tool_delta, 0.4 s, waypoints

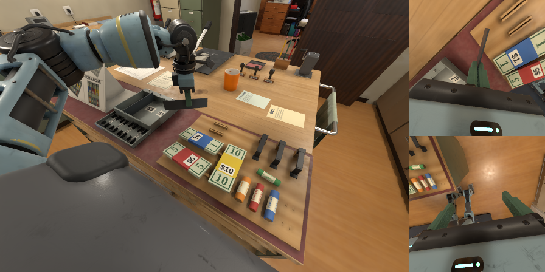R 351 150 -58, 0 100 0, 85 0 -52, 110. L -61 308 443, 0 100 0, 13 0 -99, 2. Base. Head 32 49. Camera 407, 0 75 66, 100 0 0

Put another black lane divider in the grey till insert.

R500500500 L416461501500500444498 E499500
